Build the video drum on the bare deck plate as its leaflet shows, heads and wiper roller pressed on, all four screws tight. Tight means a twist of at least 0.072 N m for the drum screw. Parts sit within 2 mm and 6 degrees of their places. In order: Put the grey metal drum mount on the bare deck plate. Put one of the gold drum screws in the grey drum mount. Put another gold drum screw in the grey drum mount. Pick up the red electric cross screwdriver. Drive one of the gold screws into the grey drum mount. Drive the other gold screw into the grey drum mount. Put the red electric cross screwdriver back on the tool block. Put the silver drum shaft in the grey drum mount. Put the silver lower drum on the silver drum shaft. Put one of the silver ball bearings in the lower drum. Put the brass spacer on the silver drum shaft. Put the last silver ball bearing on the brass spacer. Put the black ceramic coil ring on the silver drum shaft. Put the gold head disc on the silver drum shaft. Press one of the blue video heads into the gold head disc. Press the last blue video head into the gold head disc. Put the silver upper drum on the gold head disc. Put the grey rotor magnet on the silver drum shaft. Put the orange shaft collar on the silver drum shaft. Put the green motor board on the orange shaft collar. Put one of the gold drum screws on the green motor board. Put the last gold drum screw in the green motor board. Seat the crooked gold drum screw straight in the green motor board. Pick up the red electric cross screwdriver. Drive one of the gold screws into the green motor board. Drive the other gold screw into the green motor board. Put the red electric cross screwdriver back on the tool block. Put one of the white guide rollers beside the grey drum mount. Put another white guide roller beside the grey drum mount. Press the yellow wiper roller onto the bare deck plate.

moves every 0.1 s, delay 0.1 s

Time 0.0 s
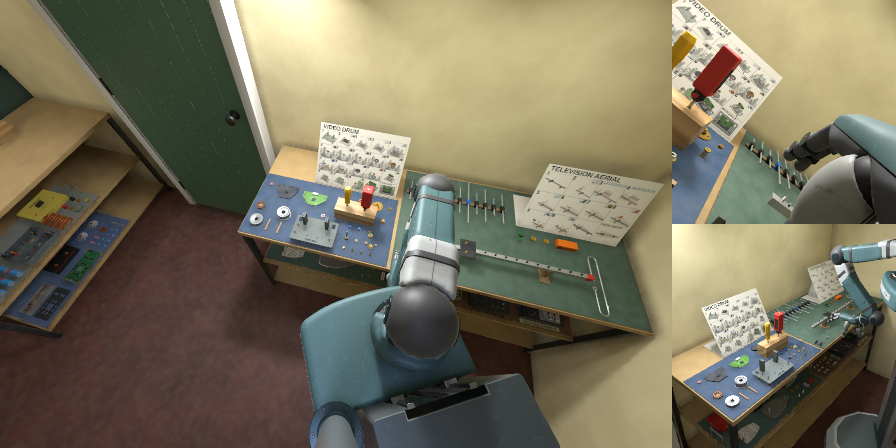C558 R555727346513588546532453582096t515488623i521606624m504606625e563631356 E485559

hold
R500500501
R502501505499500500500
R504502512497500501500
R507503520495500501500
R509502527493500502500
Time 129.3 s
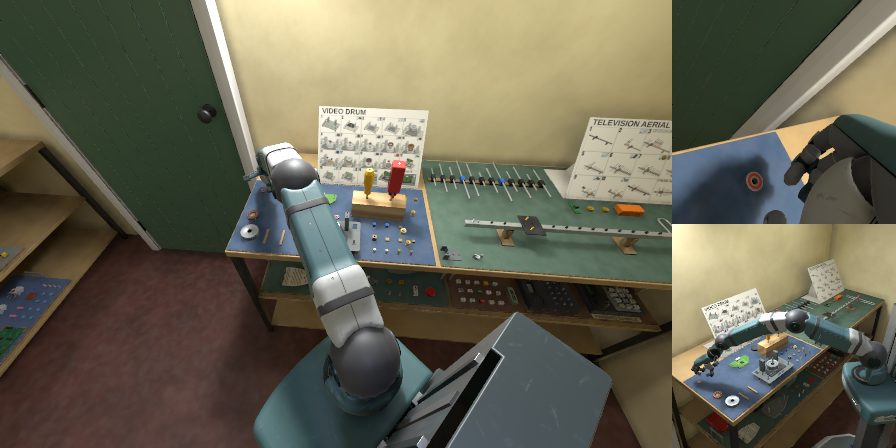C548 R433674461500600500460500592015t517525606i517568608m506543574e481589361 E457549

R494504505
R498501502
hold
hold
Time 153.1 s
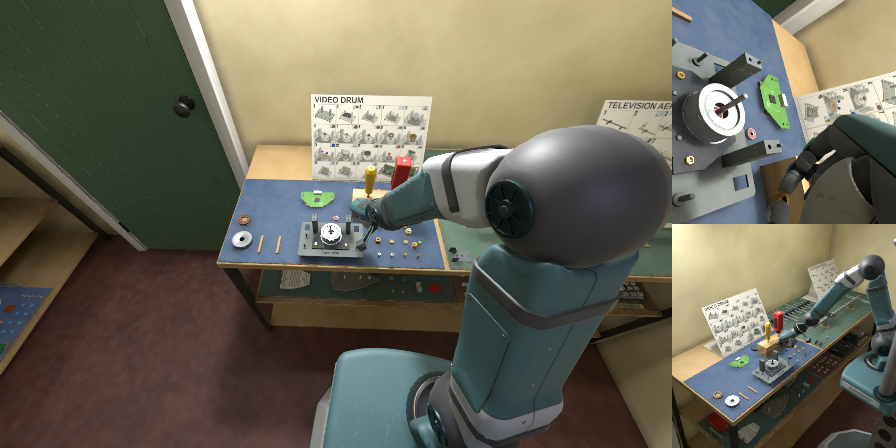C552 R519653372522596518442498582002t517534606i518558608m507545563e541534288 E510553

R458500506500492501500
R469502504500494501500
R479503502
R489501501500498501500t500504498
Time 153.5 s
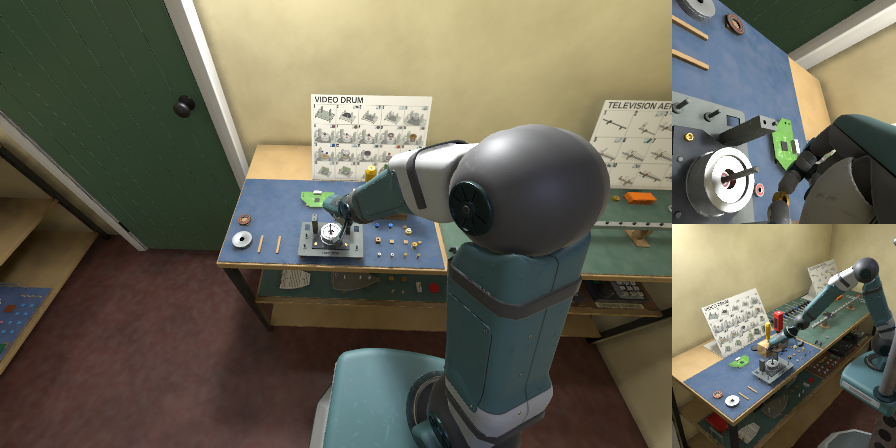C552 R504653375520596519434499575002t517534606i518558608m507545563e536536291 E510553

R495500500500499500500t500502499i501496498
R498500500t500501499i501497498m500500501
Rm500500502
Rm500500503
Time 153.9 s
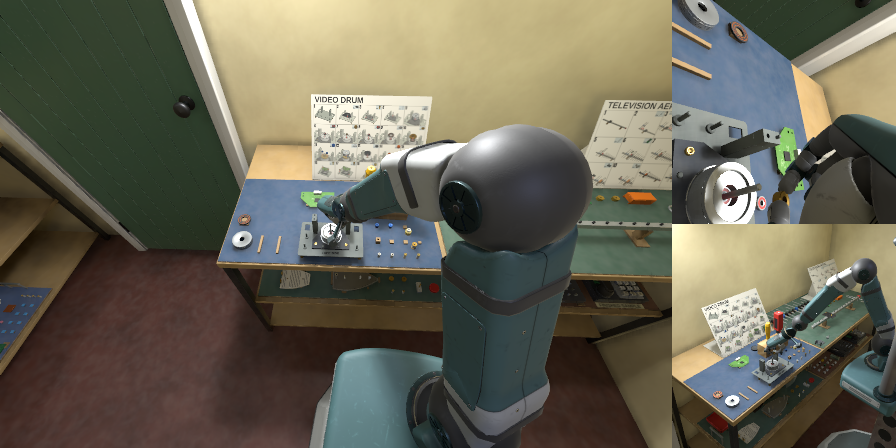C552 R502653375520596520433498575003t517534606i519558608m507545564e536536292 E510553

R498502500501499500500
R496504500502498500500
R496506501502498500500
R495505501502498500500
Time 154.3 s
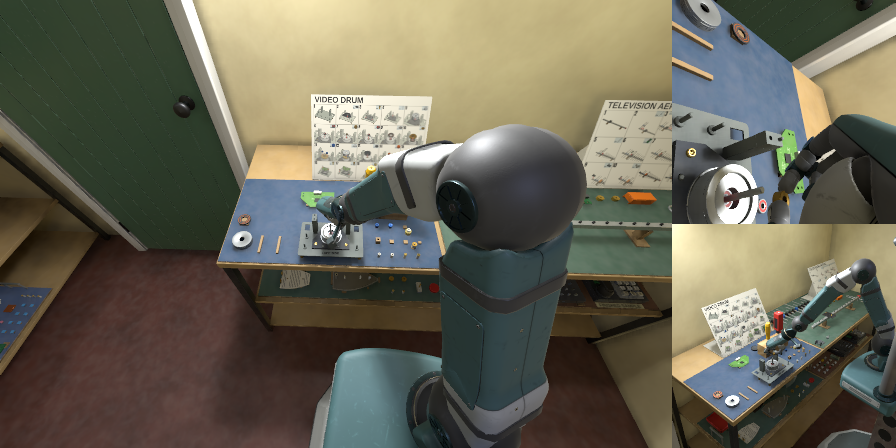C552 R501654375519596522432497573003t517534606i519558608m507545566e535537293 E510553

R495505500502498500500
R496505500502498500500
R497504500
R498502500501499500500
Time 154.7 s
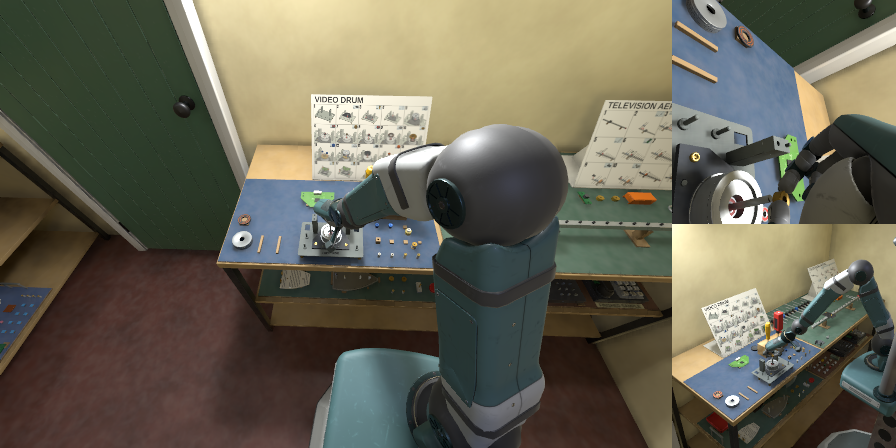C552 R499657376519595525430496571003t517534606i519558608m507545566e534538294 E510553

R499502500
R499503499
R499504499
R500504500
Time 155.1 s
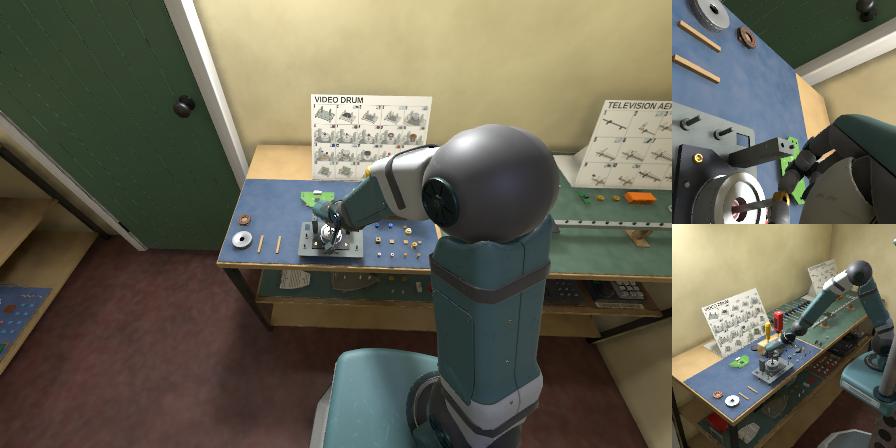C552 R499658376519595525430495571003t517534606i519558608m507545566e533538295 E510553

hold
R500501500
hold
hold
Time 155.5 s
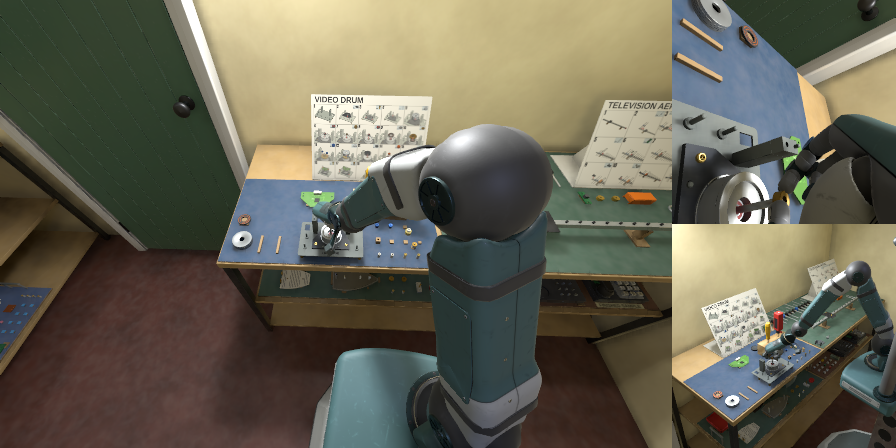C552 R499659376519595525430495571003t517534606i519558608m507545566e533539296 E510553

hold
R501504499
R502509499
R502510499
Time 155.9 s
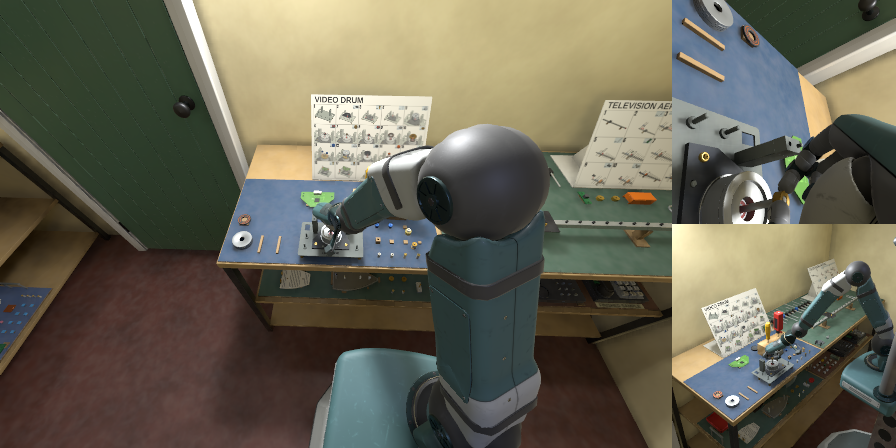C552 R499661375519595525430495571003t517534606i519558608m507545566e533539297 E510553

R501507500
hold
hold
hold
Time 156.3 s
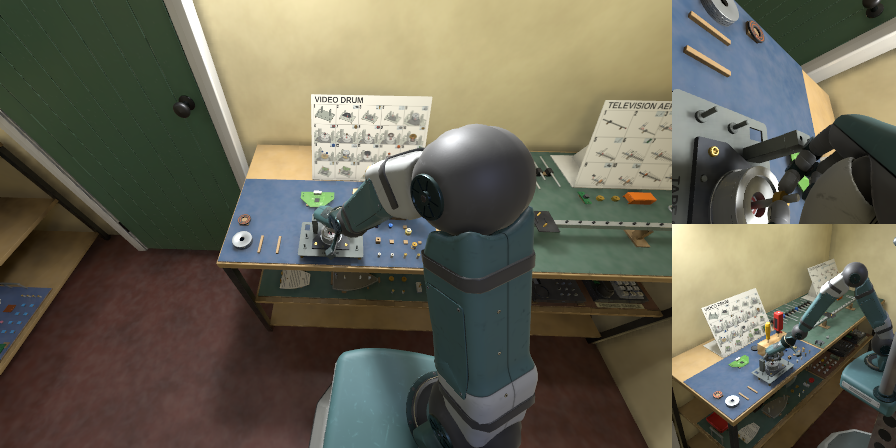C552 R499662375519595525430495571003t517534606i519558608m507545566e532540298 E510553

Ri500498499
Rt501500500i500499500
Rt500498500i500502500
Rt500495502i500504500
Rt499492501i499508499m500500502
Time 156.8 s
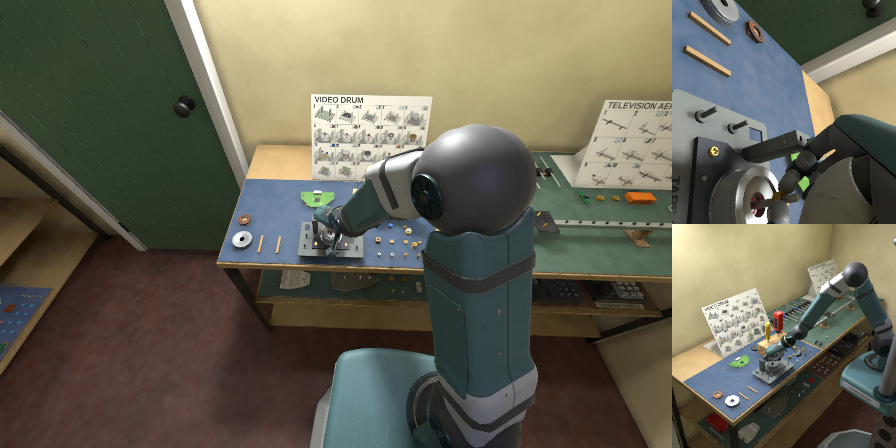C552 R499662375519595525430495571004t518532606i519559608m507545566e532540298 E510553

Rt500496500i499507500m500499505
Rt500499499i499504500m500499505
Rm500499505
R500495500
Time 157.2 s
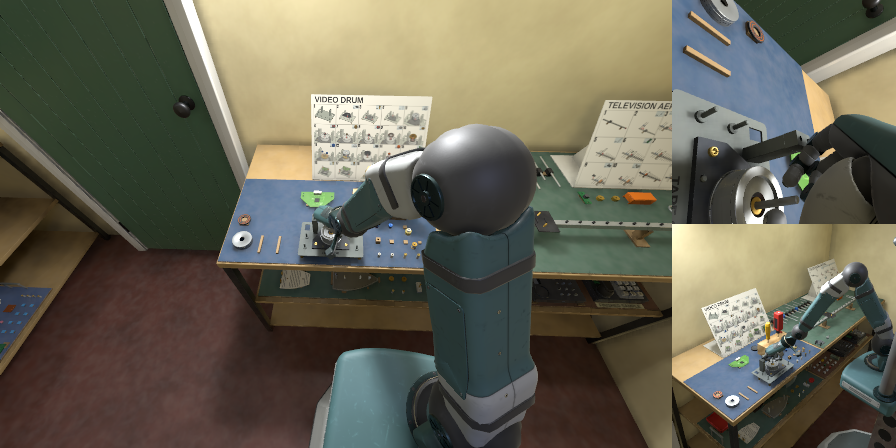C552 R499662375519595525430495571012t517527607i518566608m507543571e532540298 E510553

R500487500m500500502
R500481499
R501477499
R501481500
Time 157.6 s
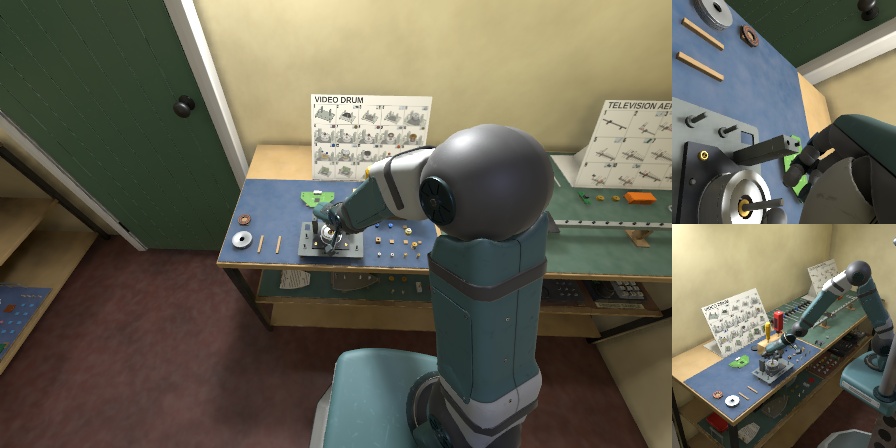C552 R499656375519595526430495571012t517528607i518566608m507543573e534537293 E510553

R500490501m500500501
hold
R500500500
hold
